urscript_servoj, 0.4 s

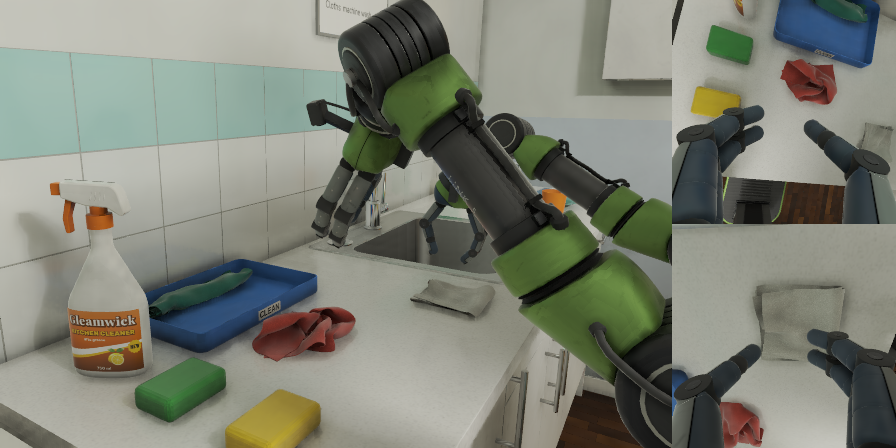R joints 9 16 104 11 -76 166, 622 -287 95, 9 1 -100, -99 -10 -9, 46, tips 0 -32 145, 12 31 147, -12 31 146. L joints -1 20 119 45 -97 115, 611 116 232, 45 -12 -88, 13 -97 20, 40, tips 0 29 146, 12 -28 146, -12 -28 147. Torso joints 694. Base. Camera 277 647 381, 53 -82 -24, -84 -54 1
servoj([0.1655, 0.2784, 1.8107, 0.1930, -1.3240, 2.9032]) # right
rq_move(162) # right
set_thumb([0.000, -0.032, 0.145]) # right
set_index([0.012, 0.031, 0.147]) # right
set_middle([-0.012, 0.031, 0.146]) # right
servoj([-0.0217, 0.3409, 2.0755, 0.7920, -1.6857, 2.0037]) # left
rq_move(175) # left
set_thumb([0.000, 0.029, 0.146]) # left
set_index([0.012, -0.028, 0.146]) # left
set_middle([-0.012, -0.028, 0.147]) # left
set_torso([0.694])
set_base([0.000, 0.000, 0.0000])

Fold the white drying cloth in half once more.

servoj([0.1800, 0.1379, 1.9204, 0.2226, -1.1720, 2.8893]) # right
rq_move(161) # right
set_thumb([0.000, -0.032, 0.146]) # right
set_index([0.012, 0.032, 0.147]) # right
set_middle([-0.012, 0.032, 0.146]) # right
servoj([-0.0221, 0.3400, 2.0778, 0.7917, -1.6867, 2.0047]) # left
rq_move(174) # left
